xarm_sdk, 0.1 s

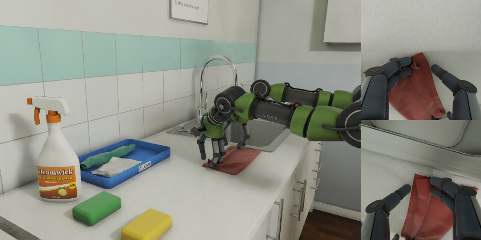R 748 -115 24, 10 4 -99, -93 -35 -11, 35, tips 0 -27 146, 12 26 146, -12 26 147. L 747 94 25, 10 -5 -99, 90 -41 11, 36, tips 0 28 145, 12 -26 147, -12 -26 147. Base. Camera 331 908 381, 53 -81 -24, -84 -55 1
right.set_servo_cartesian([748.3, -114.9, 24.1, -173.8, 0.1, -69.2])
right.set_gripper_position(238)
right.move_thumb(0.0, -26.9, 145.7)
right.move_index(11.5, 25.6, 146.5)
right.move_middle(-11.5, 25.5, 146.8)
left.set_servo_cartesian([747.0, 93.8, 24.7, 173.4, 0.2, 65.5])
left.set_gripper_position(246)
left.move_thumb(0.0, 27.5, 145.4)
left.move_index(11.5, -26.1, 146.7)
left.move_middle(-11.5, -26.0, 146.9)
base.move(0.0, 0.0, 0.0)

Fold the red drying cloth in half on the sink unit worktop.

right.set_servo_cartesian([756.0, -114.3, 24.6, -171.9, 0.1, -69.2])
right.set_gripper_position(295)
right.move_thumb(0.0, -30.7, 145.7)
right.move_index(11.5, 30.4, 146.4)
right.move_middle(-11.5, 30.1, 146.7)
left.set_servo_cartesian([754.5, 93.8, 25.4, 171.6, 0.0, 65.3])
left.set_gripper_position(297)
left.move_thumb(0.0, 31.3, 145.3)
left.move_index(11.5, -29.8, 146.7)
left.move_middle(-11.5, -29.9, 146.9)
base.move(-0.1, -0.1, 0.0)
